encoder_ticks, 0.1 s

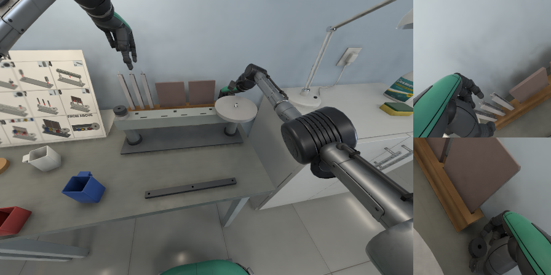R joints 89 10 -27 23 49 -62 -35, 786 -201 18, -1 0 -100, 85 53 -1, 29, tips 15 16 124, 15 77 125, 6 44 74, -10 40 66, -21 39 60. L joints 106 24 -57 63 53 -86 31, 733 158 247, 0 0 -100, -100 -1 0, 31, tips 15 -15 124, 15 -78 125, 6 -43 74, -10 -40 66, -21 -39 60. Torso joints 125. Base. Head -8 30. Camera 216 -13 415, 67 -12 -73, -13 -99 4
3063,2164,1740,2315,2606,1341,1646,29,15,16,124,15,77,125,6,44,74,-10,40,66,-21,39,60,3253,2317,1396,2763,2646,1064,2398,31,15,-15,124,15,-78,125,6,-43,74,-10,-40,66,-21,-39,60,125,0,0,2048,1958,2390

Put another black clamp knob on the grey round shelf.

3063,2164,1740,2315,2606,1342,1646,25,15,21,124,15,74,125,6,44,74,-10,40,65,-21,39,60,3253,2317,1396,2763,2646,1064,2398,31,15,-14,124,16,-78,125,6,-43,74,-10,-40,66,-21,-40,60,125,0,0,2048,1958,2390
